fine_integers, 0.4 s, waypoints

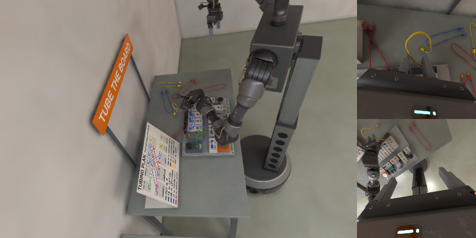R 381 -67 1403, 0 0 -100, 0 -100 0, 110. L 553 229 997, 67 6 -74, 13 -99 3, 29. Base. Camera -26 1034 2083, 39 -51 -77, -89 -41 -18
38120,-6675,140264,-31411,6,18,11000,55327,22937,99746,-29091,-1999,-11212,2851,0,0,0

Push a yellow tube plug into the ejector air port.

38086,-6667,140254,-31415,5,8,11000,50805,35552,101956,-26763,1093,-12586,2849,-3,2,0
